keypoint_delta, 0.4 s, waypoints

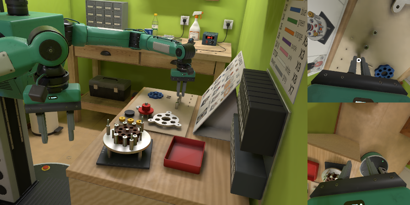R -203 321 502, 0 100 0, -96 0 -28, 46. L 159 453 1144, 0 100 0, -100 0 -5, 13. Camera 503, 2 41 91, 100 -6 0

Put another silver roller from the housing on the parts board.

R500500499500500501500500501 L500505500504500501495500500
